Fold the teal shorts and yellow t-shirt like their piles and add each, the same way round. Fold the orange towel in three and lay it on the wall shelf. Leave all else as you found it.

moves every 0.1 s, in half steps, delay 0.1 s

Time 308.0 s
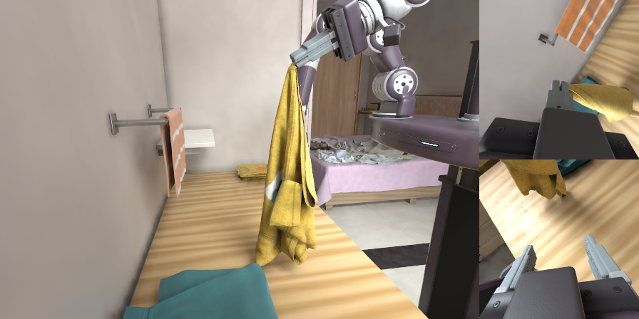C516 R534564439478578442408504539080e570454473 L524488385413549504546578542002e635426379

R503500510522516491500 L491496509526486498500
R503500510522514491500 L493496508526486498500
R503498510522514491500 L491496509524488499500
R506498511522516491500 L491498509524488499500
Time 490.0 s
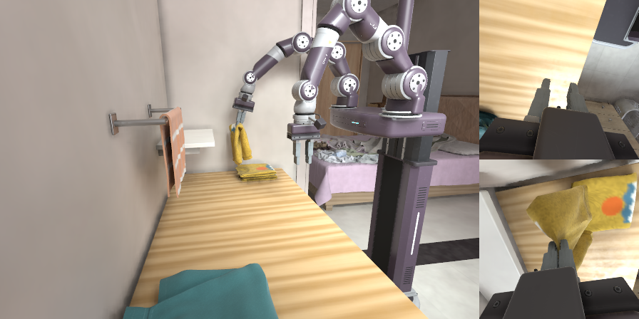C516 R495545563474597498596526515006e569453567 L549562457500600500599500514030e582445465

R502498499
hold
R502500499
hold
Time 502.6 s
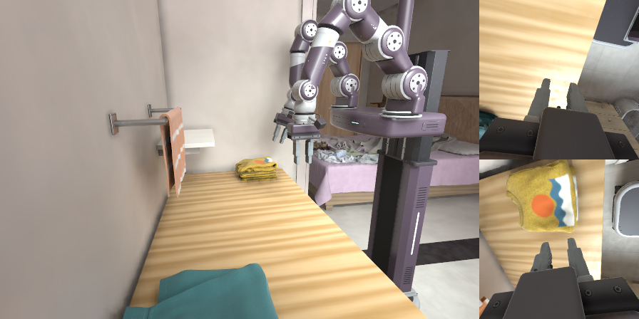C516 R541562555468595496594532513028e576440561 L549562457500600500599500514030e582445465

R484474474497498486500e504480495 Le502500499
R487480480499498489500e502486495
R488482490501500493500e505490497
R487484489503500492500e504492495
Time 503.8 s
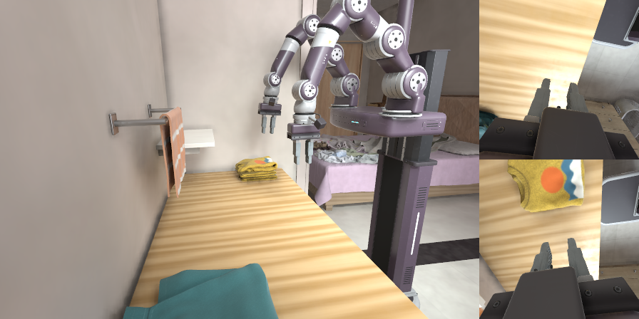C516 R528549541492600498599509514028e575439556 L549562457500600500599500514030e582445465

hold
hold
hold
B501501500
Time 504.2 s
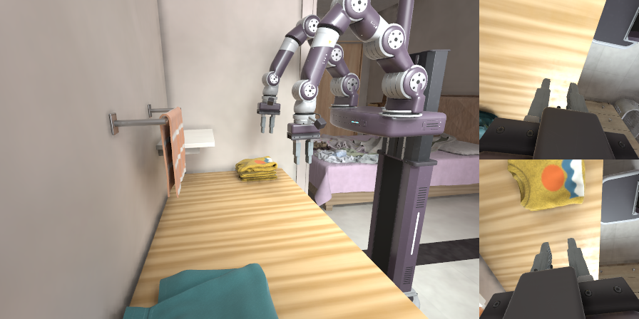C516 R528550541491600498599509515028e575439556 L549562457500600500599500514030e582445465

B504507500
B508518500
B514529501
B519538501
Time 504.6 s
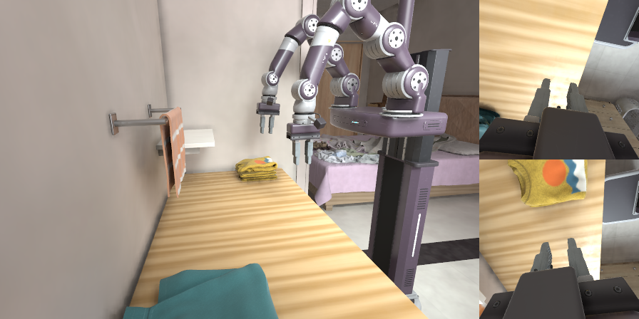C516 R525549532491600497598509515028e572439548 L546562447500600500599500515030e580445457

B523546501
B526552501
B527556501
B528558501
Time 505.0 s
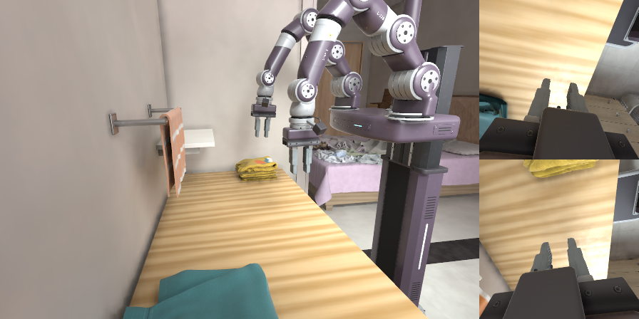C516 R517550510491600497598509515028e564439524 L539562426500600500599500515030e572445433

B528556501
B526552501
B523546500
B519540500
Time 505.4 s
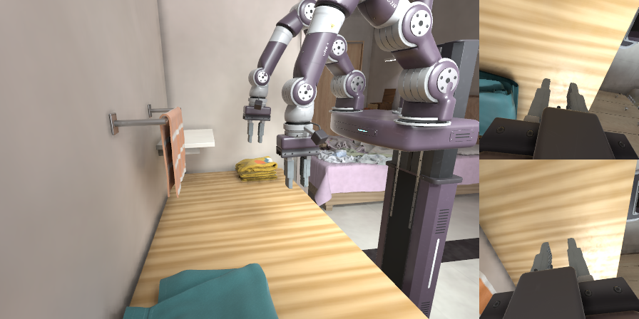C516 R509550485491600498598509515028e556439500 L531562400500600500599500515030e564445409

B515530501
B510520501
hold
hold
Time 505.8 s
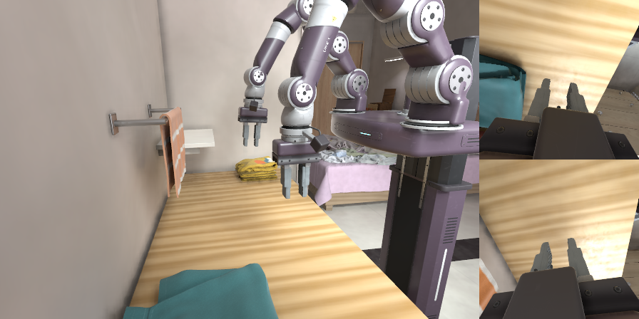C516 R506550474492600498598509515028e553439490 L528562390500600501599499515030e561445399

hold
hold
hold
hold
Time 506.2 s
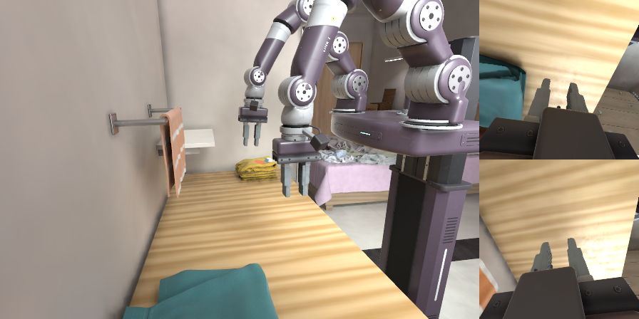C516 R506550475491600498598509515028e553439490 L529562391500600500599500515030e562445399

hold
hold
R498500501500486504512 L497500504498504505510
R495500498501472511500 L492498506497508511500
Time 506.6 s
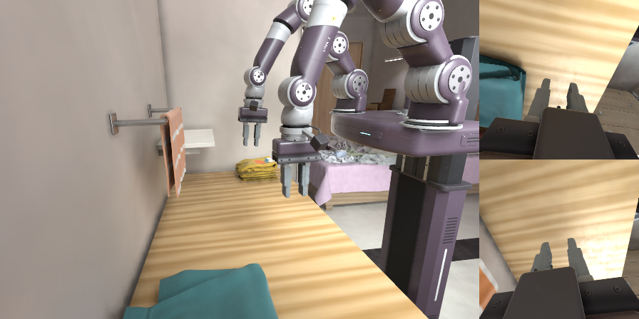C516 R506549475490599497598510520036e554439490 L528562391499600500599501514040e562444399

R493500499500468513500 L490496507498508513500
R494500501499468512500 L490498507498508513500
R492502502501470511500 L489498506498508513500
R489502501502470512500 L487498505498508513500
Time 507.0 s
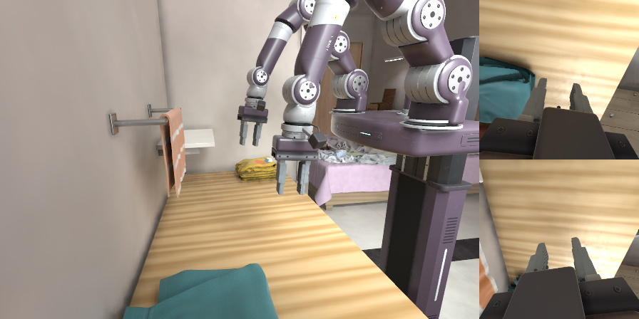C516 R504549475482598494589518542040e555438491 L526561393489599498599511508040e563443401

R491500500505468513500 L488498504498508513500
R492500502505470513500 L489498506495508512500
R492500502504470512500 L488498504495508512500
R491500505505470513500 L488498504498508513500
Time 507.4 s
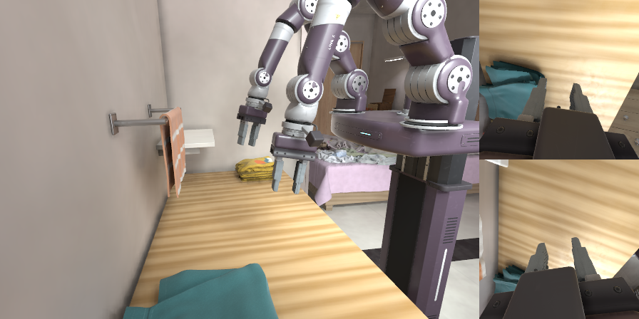C516 R502549475475596492574525562040e555438491 L523560393481598496598520501040e564442402

R488500504506470512500 L488498504498508513500
R490498503506470512500 L488496504497508511500
R491500505506472512500 L488496502497506511500
R489500506509472513500 L488498502495506512500
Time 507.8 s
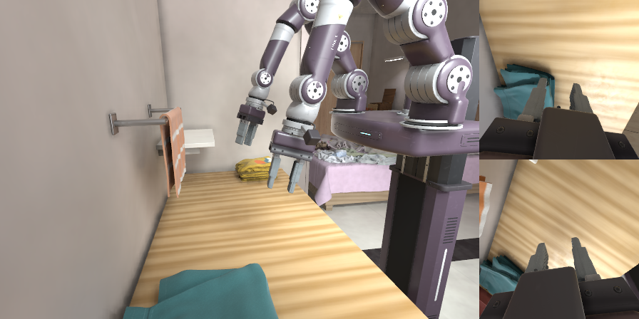C516 R499548476467594490556527579040e556437492 L520559394472596495596528495040e565441403

R489500506509472513500 L488498502495508512500
R489498506509472513500 L488496502495508512500
R489498506509472513500 L488496502496506513500
R489500506510472515500 L488496502498506513500
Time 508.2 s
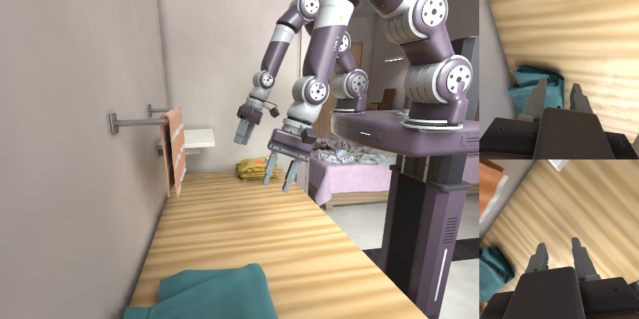C516 R496548477459591489531525592040e556437493 L516558394462592493592537488040e565441403

R489500506510472515500 L489496501497506511500
R488498506512472514500e510508506 L488496499495506512500e499500503
R489498508515474515500 L487496500495506512500
R489498508515474515500 L487496500496506513500
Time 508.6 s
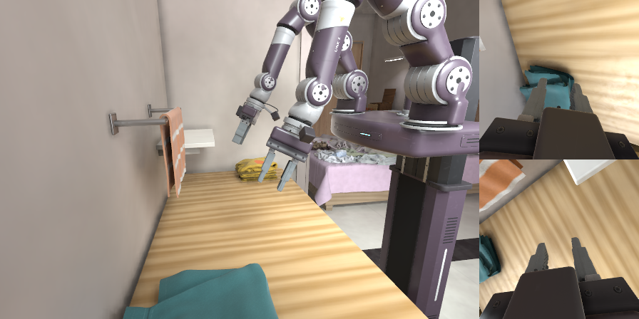C516 R494547478453587488511520597040e557439494 L513556394455589492589543483040e565441403

R489498508515474515500 L488496499494506514500
R489498508515474515500 L488496499493506513500
R489498508515476515500 L486494498495506512500
R489498508515476515500 L487496500496506513500
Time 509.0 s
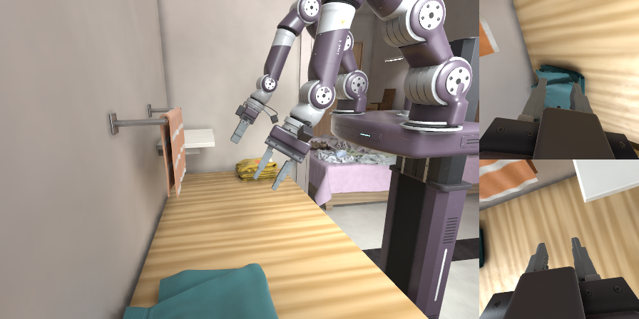C516 R491546480445583487490509599040e556439495 L510555394446584491583551477040e565442403

R489498508515476517500 L488496499496504513500
R489498508515478517500 L487494498493504513500
R489498508518478518500 L487494498494506514500
R489496508518478518500 L488494499494506514500
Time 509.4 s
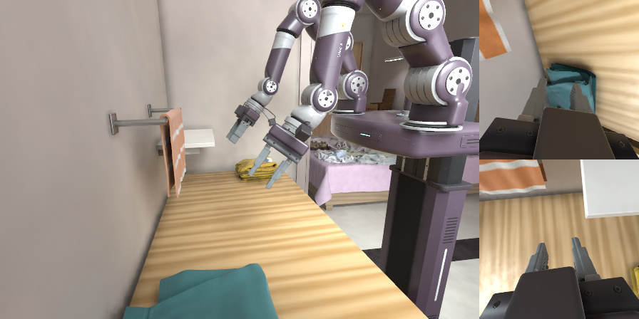C516 R488545481437577487472494596040e555440495 L507553394438577490576558471040e564443403

R489496508518478518500 L487494498494504514500
R487496509518480518500 L487494498494504514500
R487498509518480518500 L487494498494504514500
R489496510521480518500 L487496498492504515500
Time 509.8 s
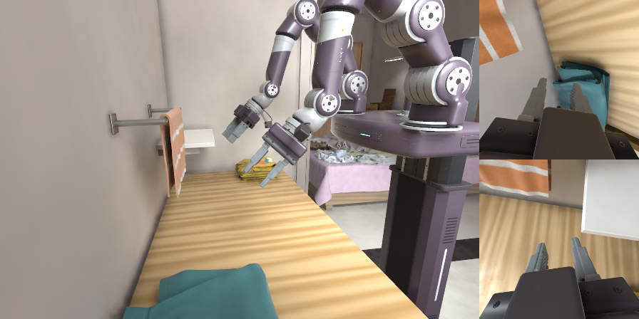C516 R484544483430570486459476588040e554442496 L504551393429570488569564466040e562445403

R489496510521482518500 L487494498492504515500
R487496509519484519500 L487492498494504514500
R487496509522484520500 L487494498494504514500
R487496509522484520500 L486494498492504515500
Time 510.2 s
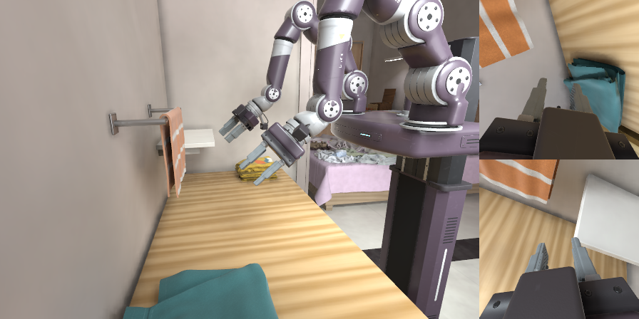C516 R481543485422561487453456577040e552444497 L501550392422561487561569461040e560447403

R489496508521482518500 L486492498492506515500
R489496506523482518500 L488492499491506514500
R488494504523482518500 L488494499491508514500
R488494504523482518500 L488494502491508514500
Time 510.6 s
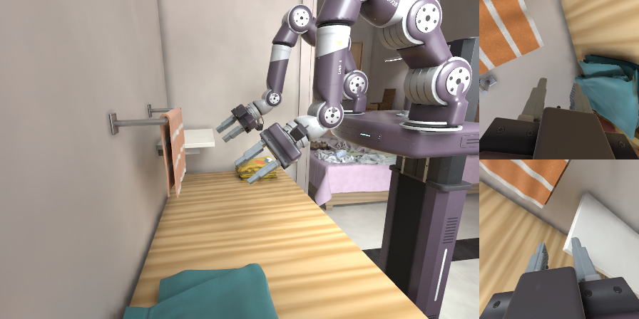C516 R478541486416553486451438561040e550446498 L498548392415552487551572453040e558450402

R490496503523484518500 L488492502490508512500
R491498500522484516500 L488492502490510512500
R490496498523482515500 L488494502490510512500
R490494498524482517500 L488494502489510510500
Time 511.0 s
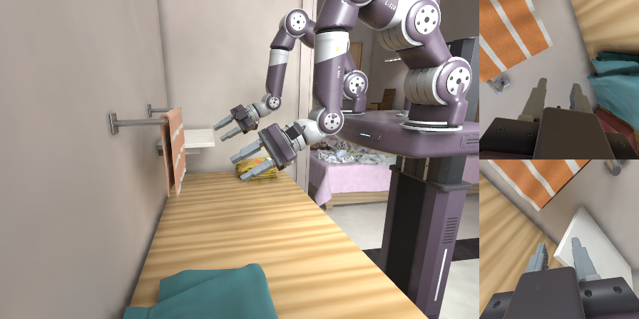C516 R476540487412545483452423542040e547449499 L494546392410543490541572445040e556453401

R490496498522482516500 L488492502489512510500
R491496496522482516500 L488492504489512510500
R492496493522482516500 L488494504489512510500
R490496494522482516500 L488494504491512509500
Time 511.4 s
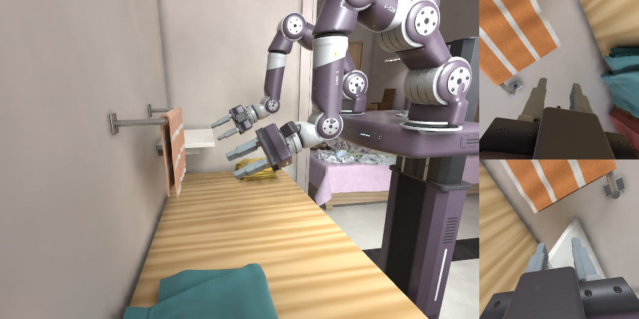C516 R473538486410538478458412521040e545452500 L491544393407536495531570435040e555455399

R491496496523482515500 L487492505489514510500
R492496493524480517500 L488494506489514510500
R493496490523480518500 L489494506489512510500
R494496492522482516500 L489494506489514508500
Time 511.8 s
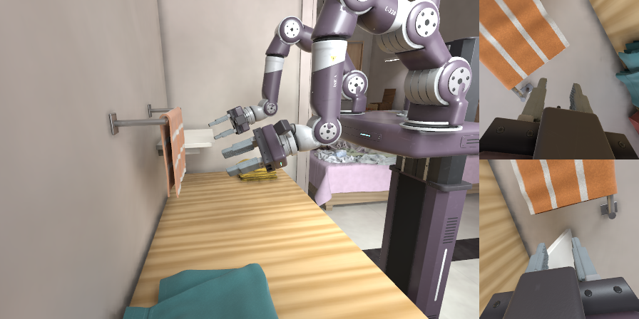C516 R471537484409531471468405499040e543454502 L488542394404530501520566427040e554458396

R494496492522482516500 L488492506489514508500
R493498490522482516500 L488494506490514507500
R493498490522482516500 L488494506489514508500
R493496490522482516500 L489496506489514508500
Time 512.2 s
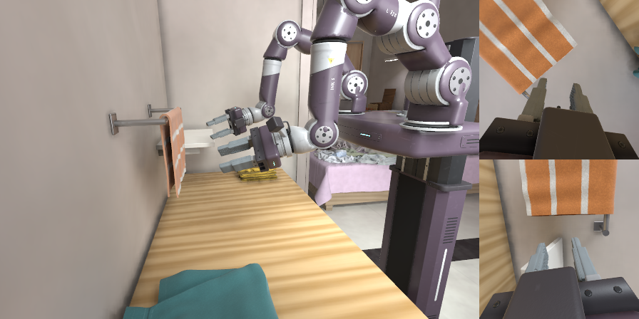C516 R469536482411525463483404476040e542456504 L485540396403524510506559419040e554459394

R493498490522482516500 L489496506490514507500
R493498490521482514500 L489494506490514507500
R497498495512488510500 L495496503
hold
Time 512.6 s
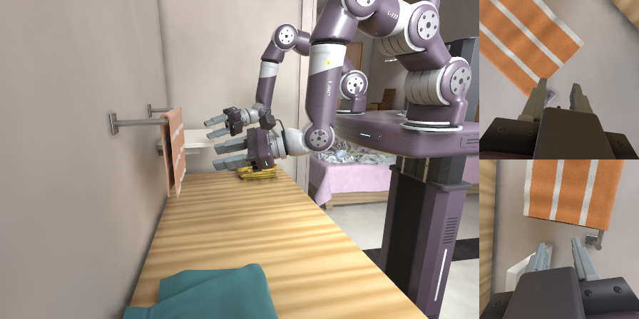C516 R467535480413523457494407464040e540458506 L483539397404521516498555416040e553461392

R503502501500500500500 L503500501500502500500
hold
hold
hold
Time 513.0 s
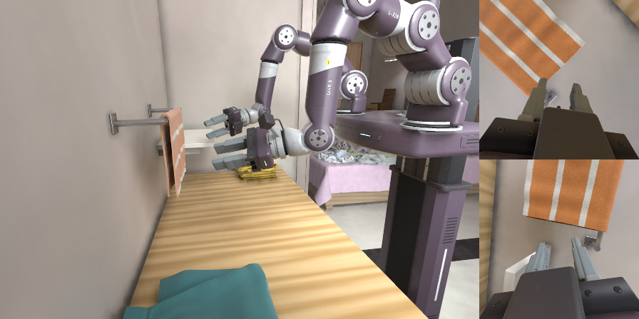C516 R467536480413523456494407464040e540458506 L483539397404521517497555416040e553460392

R503500501
hold
R504498500
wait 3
R495500494511492508500 L495500503493506504500
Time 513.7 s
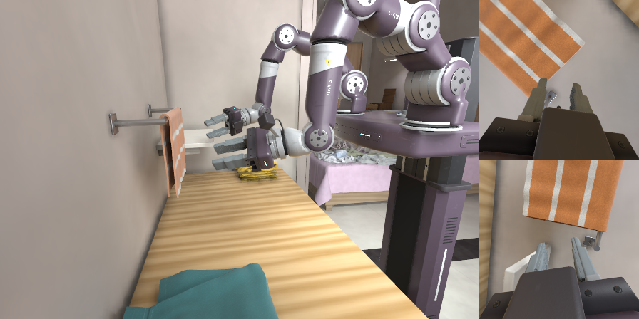C516 R467535480413523457494407464040e541458505 L483539397404521517497555416040e553460392

R491500487520484517500 L488498506488512506500
R491500487523480518500 L486496507488516506500
R492500489522480516500 L488496506488516506500
R493500490522482516500 L488496504488516506500
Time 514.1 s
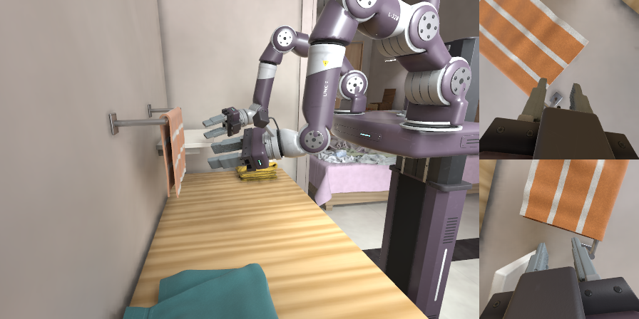C516 R465535477417520448510414450040e539460507 L479538398405519525486546412040e553462390

R494500489522482516500 L488496504487516505500
R494498488523480518500 L489496506487516505500
R492498489524478519500 L489498506487516505500
R493502490523480518500 L488500504487516505500
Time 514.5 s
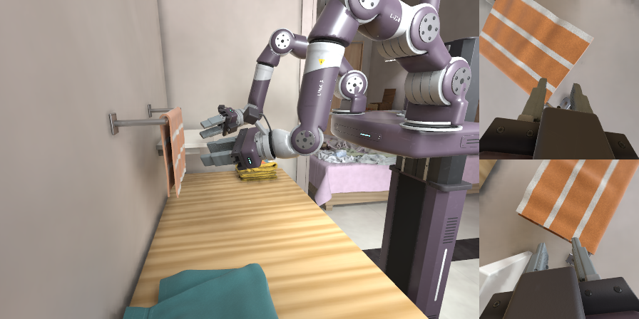C516 R463535475422519441527425440040e538462509 L477537399407518533475537411040e553463388

R493502490522480516500 L488498502487518505500
R493502490522480516500 L489498501488518504500
R494502492520480517500 L490500503488516504500
R493502495521480518500 L489500501488516504500
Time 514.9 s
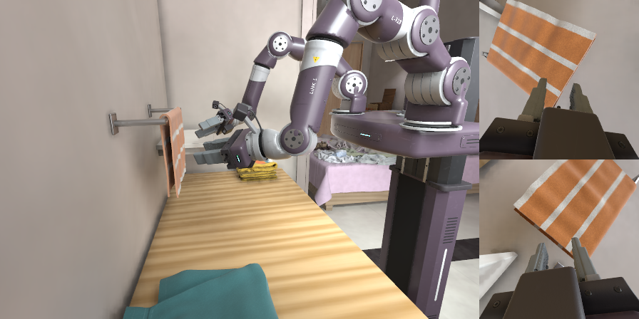C516 R461535472429521433545440434040e536464510 L474537399412519543463528412040e552465385

R493504495521480518500 L490502498488516504500
R495506494520480517500 L490502498487518505500
R495506494520478517500 L490502498487518505500
R491506496520480517500 L490504498488516502500
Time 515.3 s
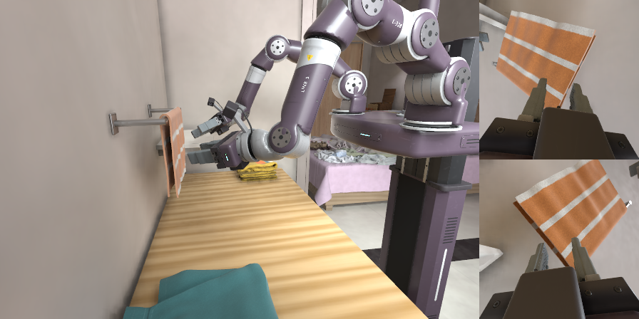C516 R459536471437523426563458434040e534467512 L471537399418521552451518415040e552467383

R492506497517480516500 L489502497489514501500
R493506499517480516500 L491504496489516501500
R493508499518480518500 L492504493488518502500
R491508500518478518500 L492506493488518502500
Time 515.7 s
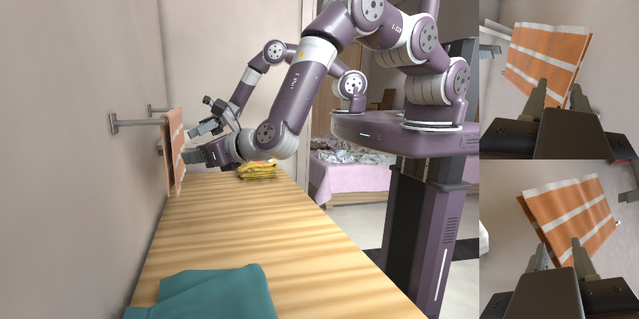C516 R457537470446526420577476440040e532471513 L468538398424526560440510421040e551470381

R492508502518478518500 L492506493488516502500
R492510502519478519500 L490506494488518502500
R495508503518478518500 L491508496488518502500
R496506502510486511500 L496504497492510502500
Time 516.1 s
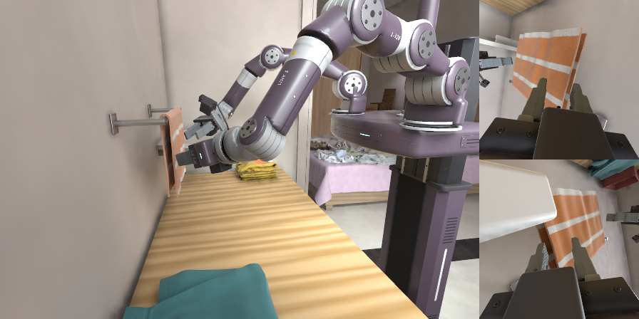C516 R455539471457532415589498454040e530475514 L466539397434532568428501430040e549475379

hold
R503500501
hold
L501502502
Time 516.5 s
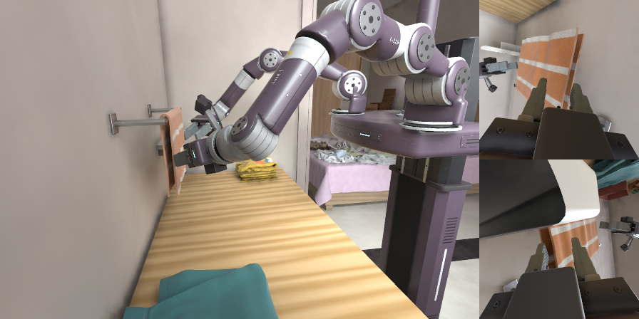C516 R454539471458532415590500456040e530476515 L466539397435532568428500431040e549475379

R500502496 L494502505
R497500490 L490500512
R494500489 L489500513
R494500489503502501500 L489500513
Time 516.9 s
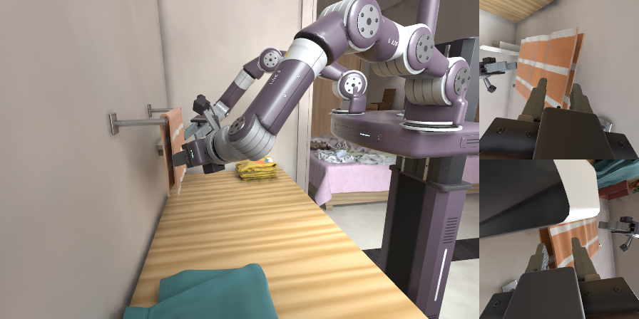C516 R453539469458532415590500456040e529476514 L464539398435532568428500431040e548476380

R496500488 L487500514
R496498488500500500500 L487500514500500500500
R494500489 L489502513
R494500489 L490502514
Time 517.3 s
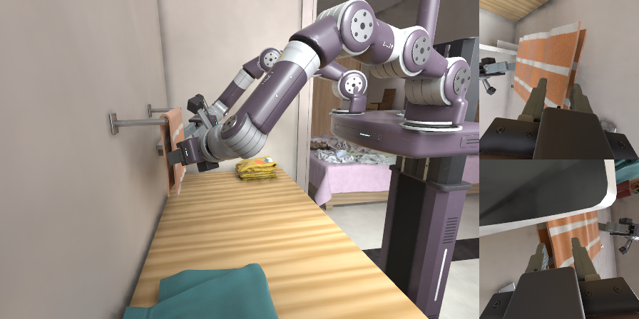C516 R452539466458533415590500456040e529477512 L460539401435532569428500431040e547478382

R497500486 L490500516
R500500482 L493500517
R501500481 L495500516
R500500482 L495500516
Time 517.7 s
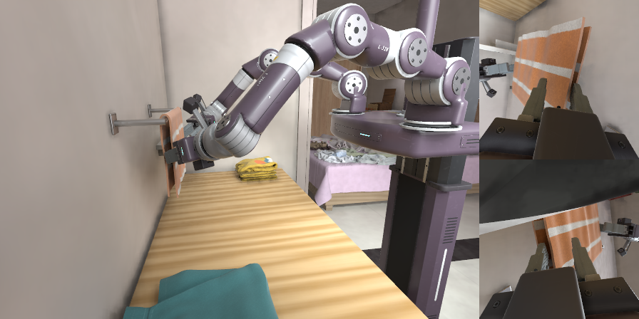C516 R451539463458533415590500455040e529477510 L458539405435532569428500431040e546478384

R500502482 L493500517
R500502482 L493502517
R500500482 L495502516
R500500482 L495500516
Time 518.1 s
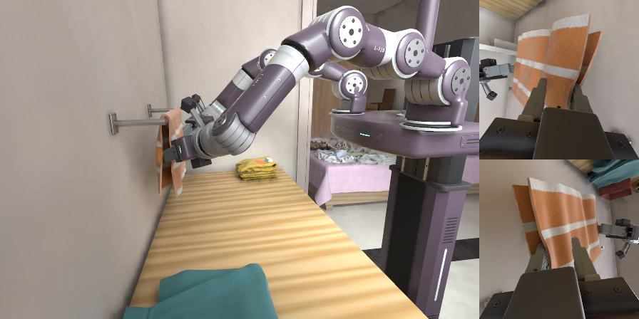C516 R450539459458533415590500455040e528477507 L456539408435532569428500431040e545479387

hold
R501500497
hold
hold
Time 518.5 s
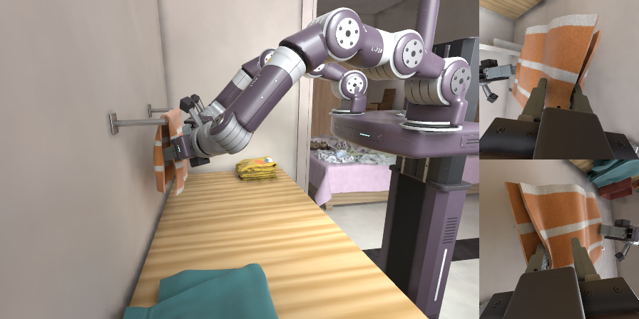C516 R450539457458533415589500455040e528478507 L455539410435532569428500431040e545479387

hold
hold
hold
hold
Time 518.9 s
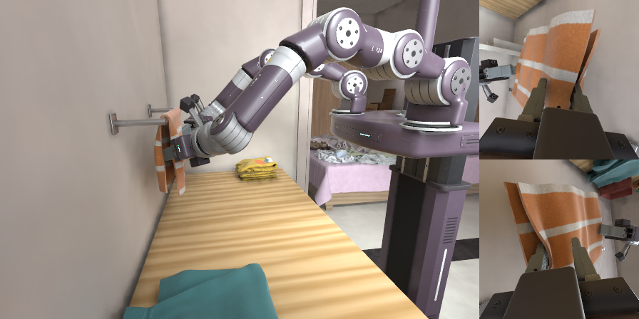C516 R450539457458533415590500455040e528477507 L455539410435532568428500431040e545479387

hold
hold
hold
hold
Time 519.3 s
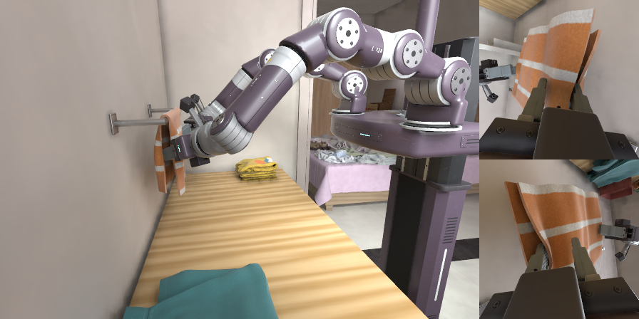C516 R450539457458533415590500455040e528477507 L455539410435532568428500431040e545479387

hold
hold
hold
hold
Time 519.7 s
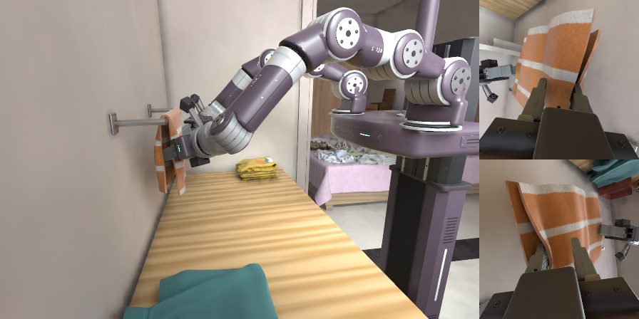C516 R450539457458533415590500455040e528477507 L455539410435532568428500431040e545479387

hold
hold
R509502500 L508502503
R516502501 L515502503
R517500502 L518500504
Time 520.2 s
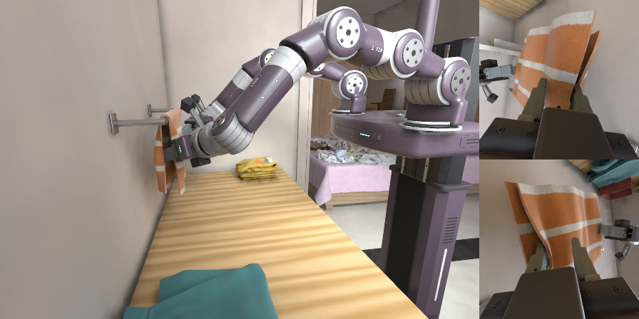C516 R451539457458533415589500455040e529476507 L457540410435532568428500431040e545478387

R517500502 L520500503
R517502502 L517500502
R517500502 L514500502
L513502502
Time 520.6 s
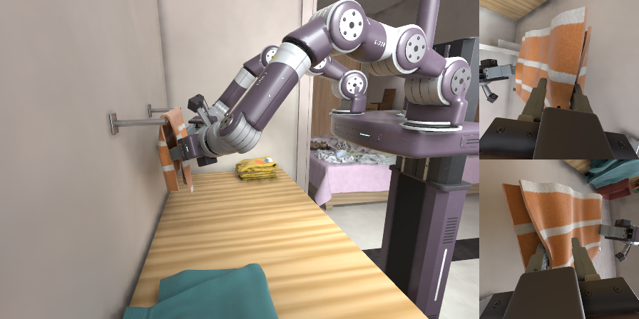C516 R455539458458533415589500455040e530474507 L460539410434532568428500431040e546475387

hold
hold
hold
hold
